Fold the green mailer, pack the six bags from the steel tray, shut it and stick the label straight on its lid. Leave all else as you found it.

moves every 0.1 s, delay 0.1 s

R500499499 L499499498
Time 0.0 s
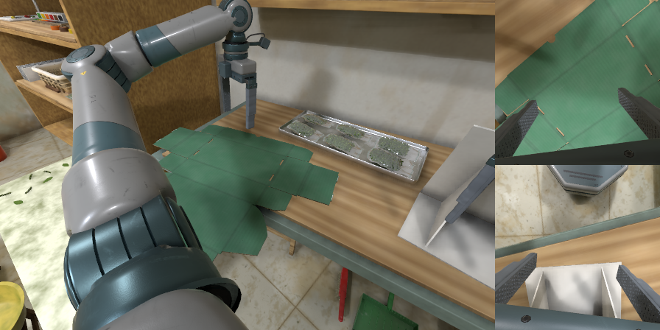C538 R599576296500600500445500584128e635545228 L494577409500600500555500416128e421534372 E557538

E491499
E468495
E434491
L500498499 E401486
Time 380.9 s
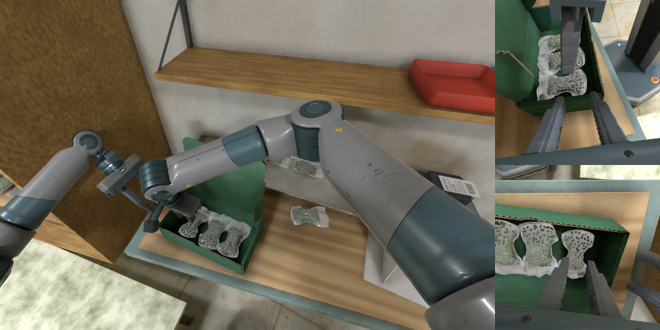C546 R456656342498597525409488539027e538569338 L435648346560576475461501408040e369612283 E500546

R505528507501500501500
R504520504
R503510502
R502504500500500501527
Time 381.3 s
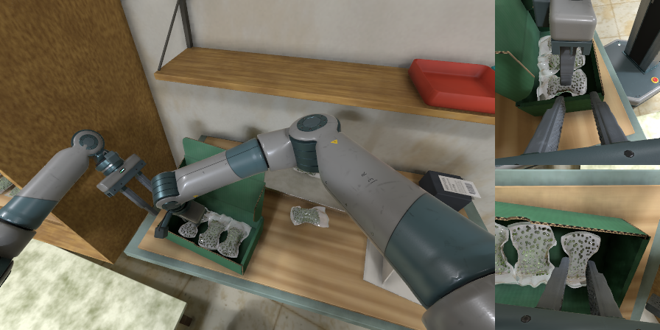C546 R457665344497597526409487539027e539573337 L435648346560576475461501408040e369612283 E500546

hold
hold
hold
hold
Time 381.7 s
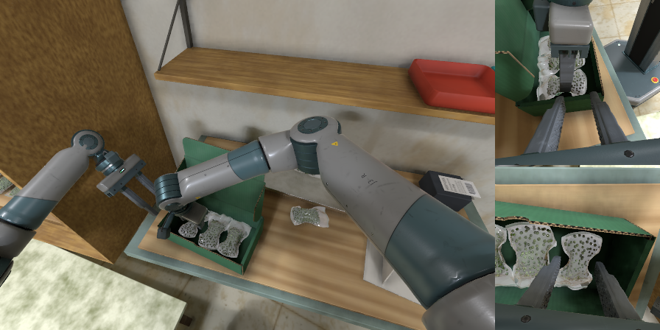C546 R457666344497597526409486539054e539574337 L435648346560576475461501408040e369612283 E500546

hold
hold
hold
R502499499
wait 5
R501492497
R501484495500500499500
R500470491499500498500
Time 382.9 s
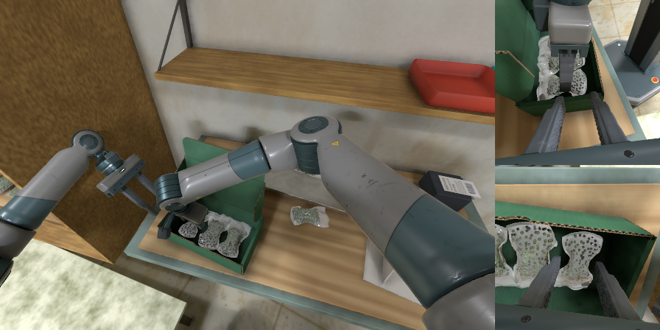C546 R457665344497597526409486539054e540573337 L435648346560576475461501408040e369612283 E500546

R501460487498500498500
R504453483497501498500
R511453478497502498504
R524465474496504499500
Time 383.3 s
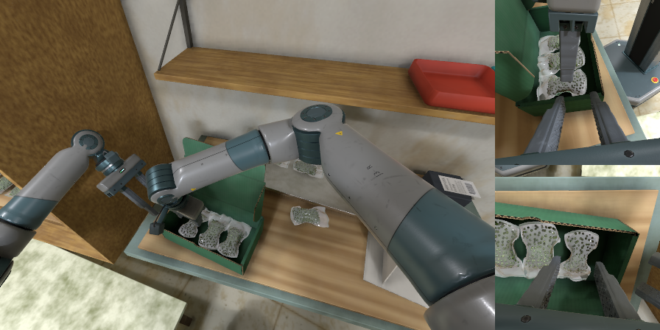C546 R458653340499597524409489540056e540564339 L435648346560576475461501408040e369612283 E500546

R536478472496506500500
R546491470495508501500
R551496469495509501500
R553499467495509502500
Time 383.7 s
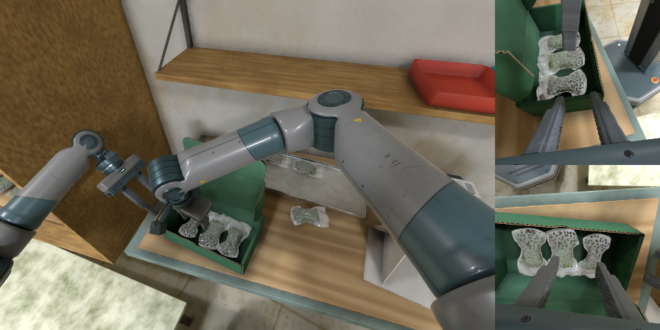C546 R469645331500598520412491546058e551562341 L435648346560576475461501408040e369612283 E500546

R553499466495509502500
R554499466495509502500
R555499467494510502503
R557500471494511502500
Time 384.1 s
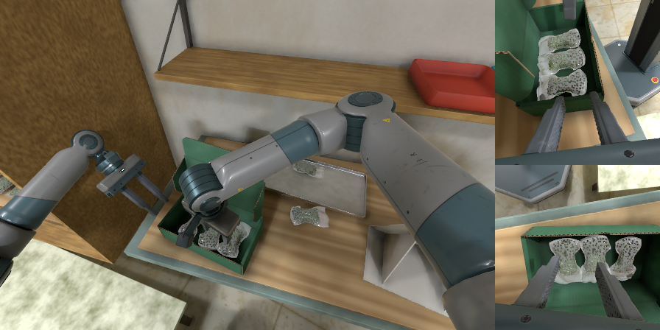C546 R486645320499599515417491556058e567564341 L434648346560576475461501408040e369612283 E500546

R559501477494514502507e559505493
R561502489495517503500
R561502501495520503504
R559501511496521504500
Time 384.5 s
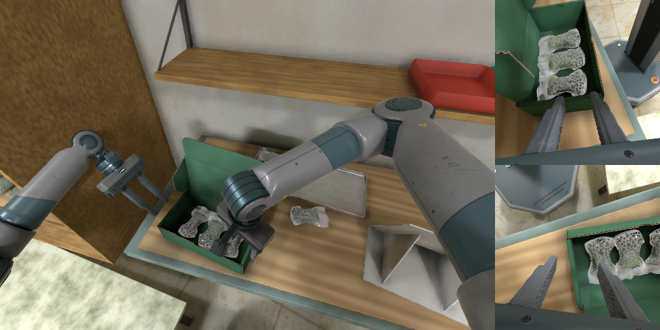C546 R503645314497600509426492567065e582565340 L434648346560576475461501408040e369612283 E500546

R556501518496522504503
R553503522496523504500
R551506525496523504500
R548510529496523504500e558500467
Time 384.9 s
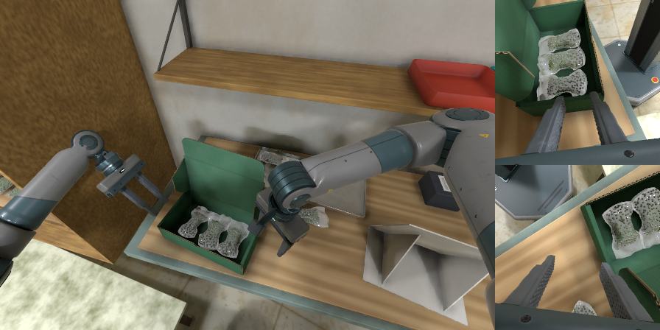C546 R524646321494600505449493585072e613567329 L434649346560576475461501408040e369612283 E500546

R546513533497522504503
R542517537497522504500
R538520538497521504500
R533521537497520504500
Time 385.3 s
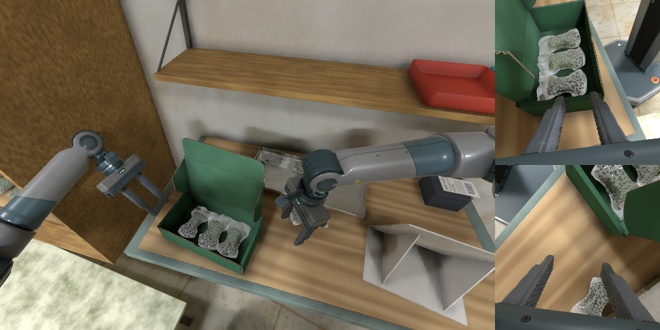C546 R537650331491600503470494595075e626567321 L434649346560576475461501408040e369612283 E500546

R530521536498518504500
R526519533499516504500
R523517530499515503500
R519514526499513503500
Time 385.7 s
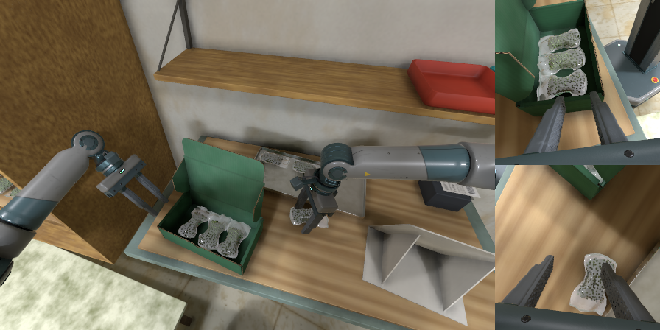C546 R548658344486599502493497600075e634571313 L434649346560576475461501408040e369612283 E500546

R517513523499511502500
R515514519499509502500
R512516515499508502500
R508520510
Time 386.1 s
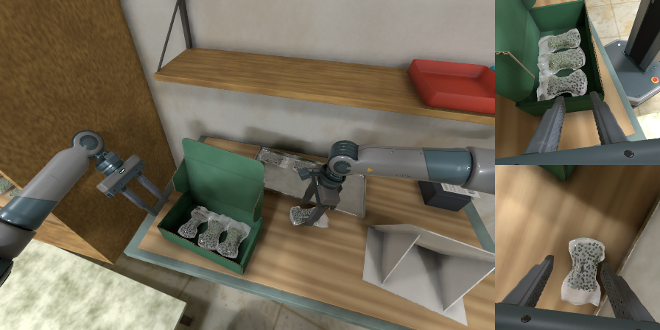C546 R553663351484599502505499600075e636573311 L434649346560576475461501408040e369612283 E500546

R505522507e495509502
R501523503501501500500
R500521500
R499517499
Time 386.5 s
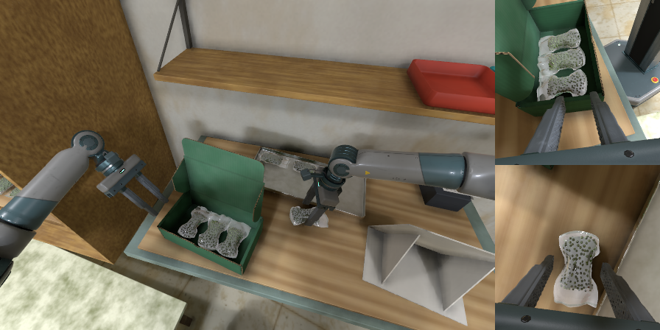C546 R555670355483598502509500600075e635576311 L434649346560576475461501408040e368612283 E500546

R500512499
R500507499
hold
hold
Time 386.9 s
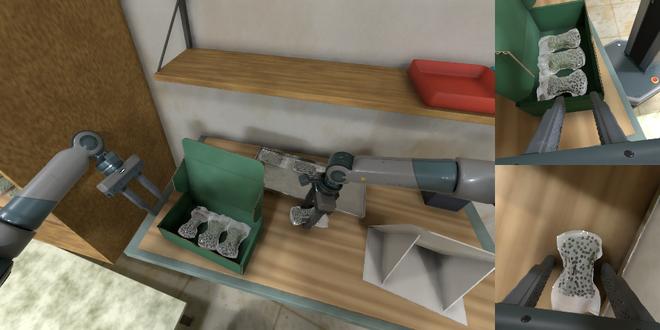C546 R555675354483599502510499600075e634579311 L434649346560576475461501408040e369612283 E500546

hold
R500499499500500500497
R500499499500500500496
R500499499500500500497
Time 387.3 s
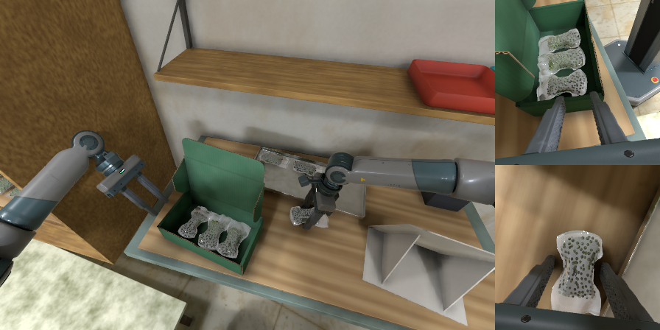C546 R555675354483599502510499600072e634579311 L434649346560576475461501408040e369612283 E500546

hold
R501499499500500500497
hold
R501499499500500500497
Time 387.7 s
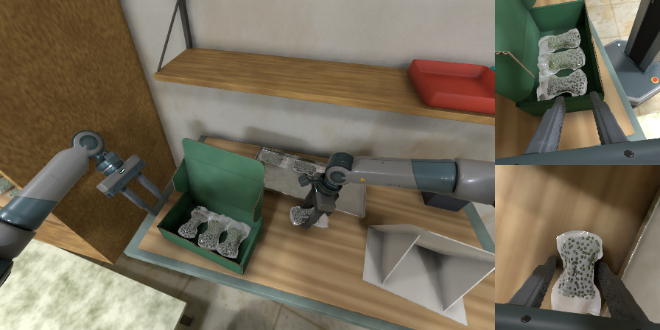C546 R555675354483599502510500600066e634579311 L434649346560576475461501408040e369612283 E500546

hold
R500499499500500500497
hold
R500499499500500500497
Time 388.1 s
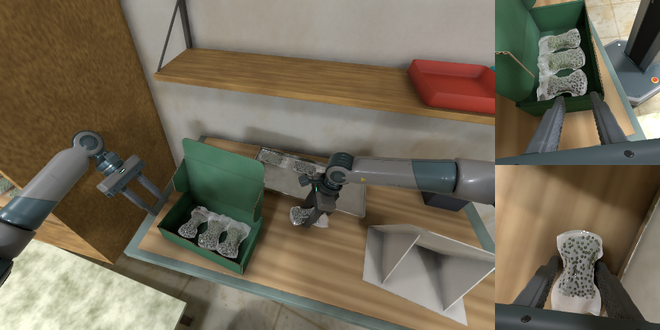C546 R555675354483599502510500600060e634579311 L434649346560576475461501408040e369612283 E500546

hold
R500499499500500500497
hold
R500499499500500500497
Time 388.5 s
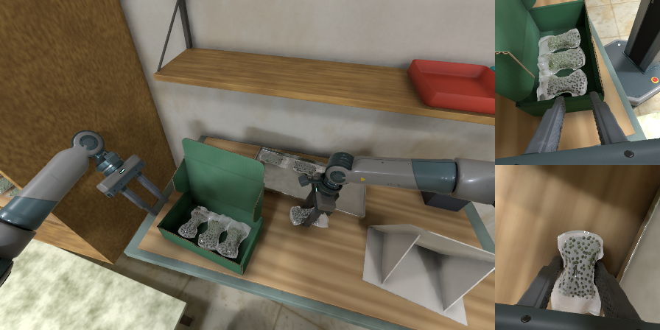C546 R555675354483599502510500600054e634579311 L434649346560576475461501408040e369612283 E500546

hold
R500500499500500500497
hold
R500500499500500500497
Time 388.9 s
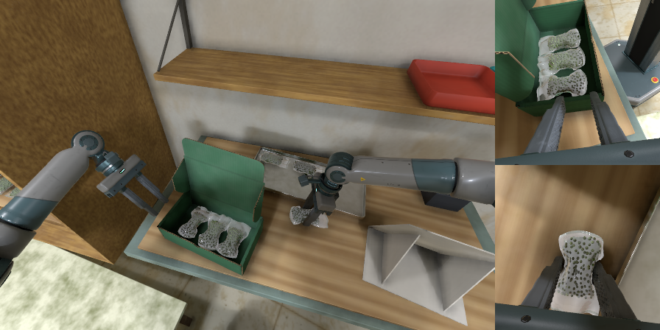C546 R555675354483599502510500600049e634579311 L434649346560576475461501408040e369612283 E500546

hold
R500499499500500500497
hold
R501499499501500500497
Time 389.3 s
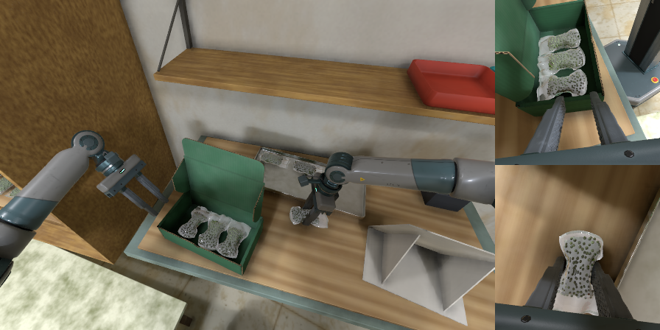C546 R555675354483599502510500600043e633579311 L434649346560576475461501408040e369612283 E500546

hold
R501499499500500500497
R500499499
R500499499500500500497
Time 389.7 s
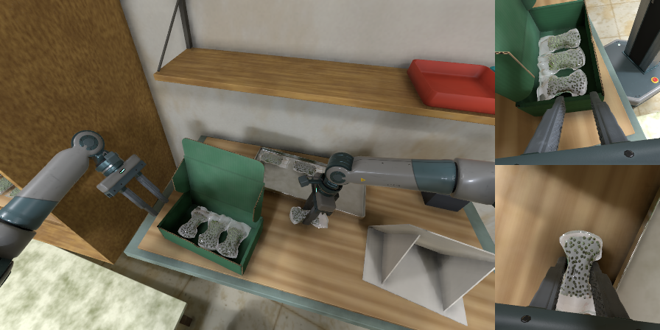C546 R555675354483599502510500600038e634579311 L434649346560576475461501408040e369612283 E500546

hold
R500499499500500500497
hold
R500499499500500500497
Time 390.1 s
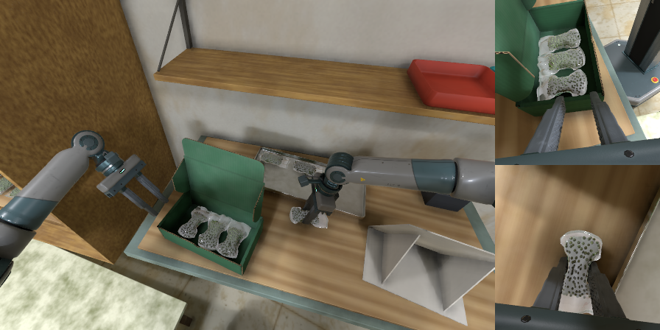C546 R555675354483599502510500600033e634579311 L434649346560576475461501408040e369612283 E500546

hold
R500499499501500500497
hold
R501500499500500500497
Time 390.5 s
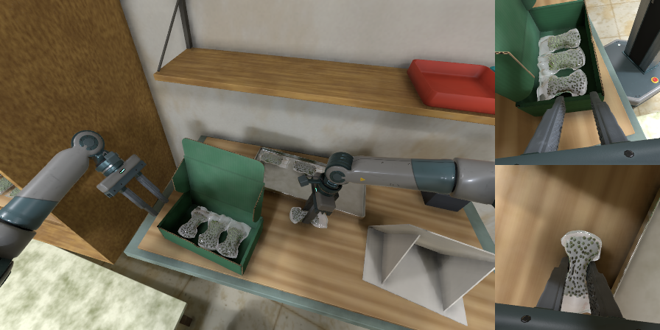C546 R555675354483599502510499600028e634579311 L434649346560576475461501408040e369612283 E500546

hold
R501499499500500500497
R500499499
R500499499500500500497
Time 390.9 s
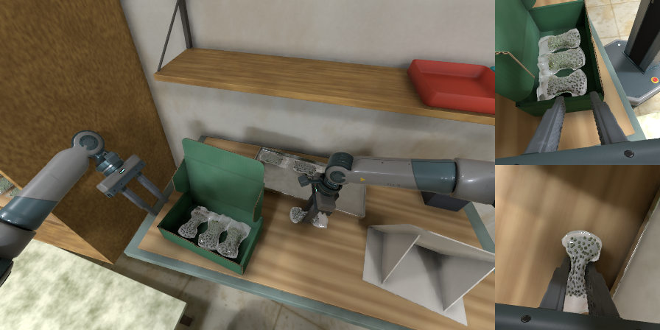C546 R555675354483599502510500600024e634579311 L434649346560576475461501408040e369612283 E500546

hold
R500500499500500500497
hold
R500499499500500500497
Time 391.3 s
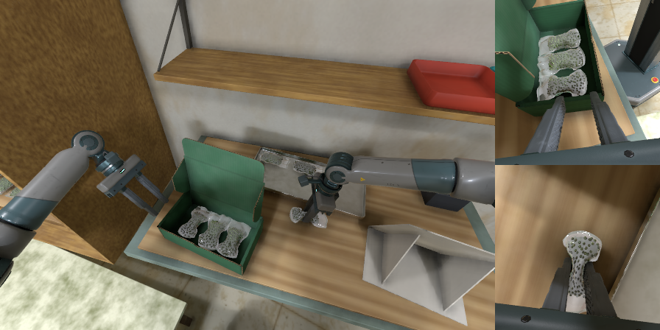C546 R555675354483599502510500600020e634579311 L434649346560576475461501408040e369612283 E500546

hold
R500499499500500500497
hold
R500499500500500500497
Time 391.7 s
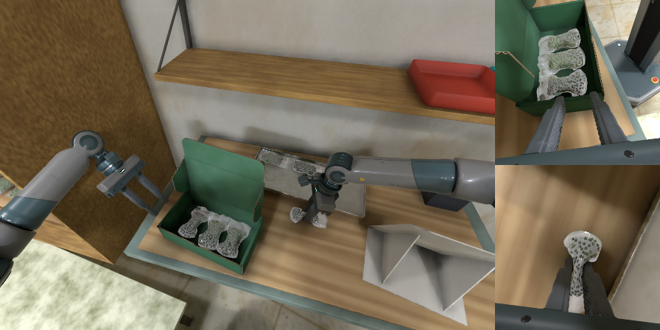C546 R555675354483599502510500600016e634579311 L434649346560576475461501408040e369612283 E500546

hold
hold
R501499499500500500497
hold
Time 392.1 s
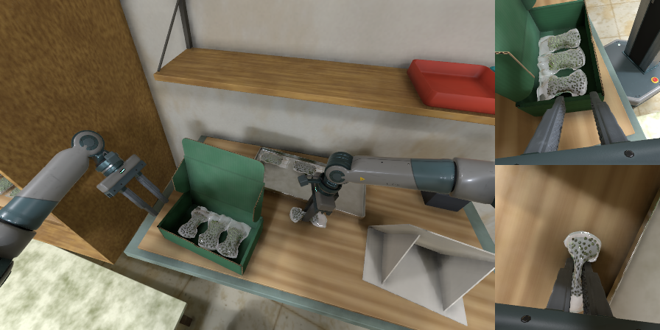C546 R555675355483599502510500600014e633579311 L434649346560576475461501408040e369612283 E500546

hold
hold
R500495498
R499488498
R498477497
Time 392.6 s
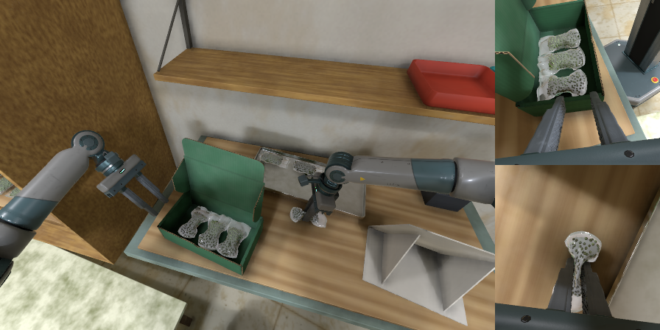C546 R555675354483599502510500600012e634578311 L434649346560576475461501408040e369612283 E500546

R497468495501500500497
R494464489501497500500
R490465483501494499500
R485470475501490498500e498484506
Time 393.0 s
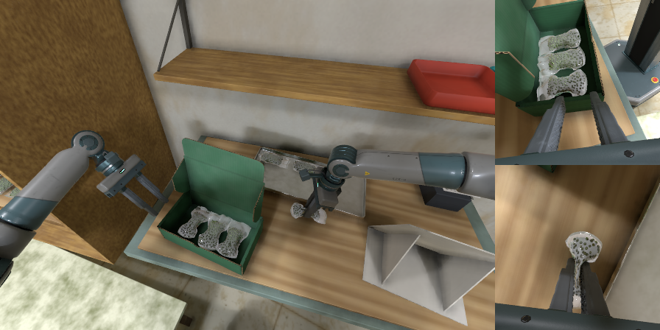C546 R553665352483599502508499600009e636573311 L434649346560576475461501408040e369612283 E500546

R481474470502487497500
R478476465502485497500
R477475463502484497504
R475473460502483497500
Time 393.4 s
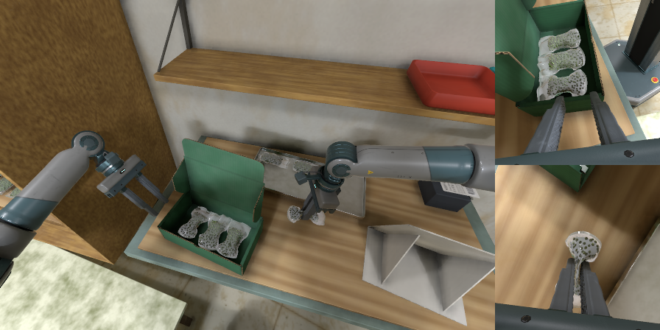C546 R547656343486599503494496600010e634570313 L434649346560576475461501408040e369612283 E500546

R473472459502482496497
R470473457503480496500e473487524
R468474457503479495497
R464477459503478495500
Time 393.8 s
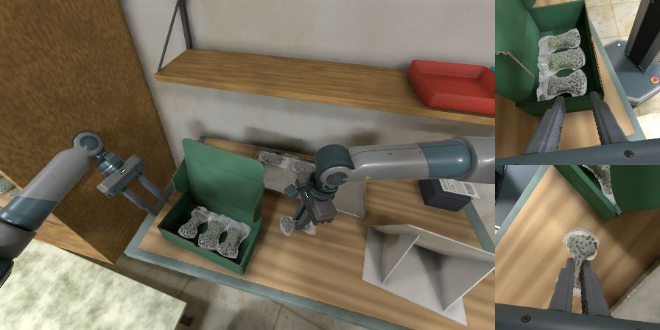C546 R538647329490599504472494596007e626565321 L434649346560576475461501408040e369612283 E500546

R459482462502478495503
R453487466502477495500
R448490471502477495500
R445493474503477495497e420495533
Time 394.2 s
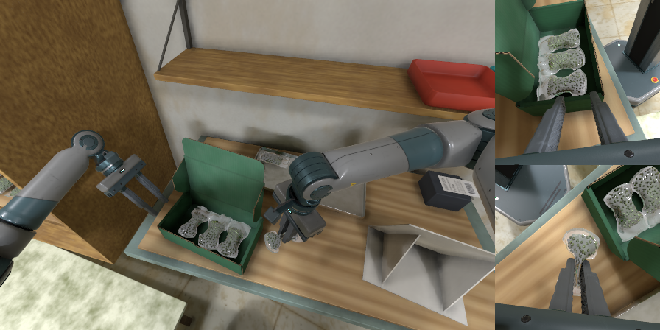C546 R524641317495600505448493585010e606563333 L434649346560576475461501408040e369612283 E500546

R444496477503477495500e418495528
R443499484503478496500e419495521
R442500493504480496503
R443499506504483497500
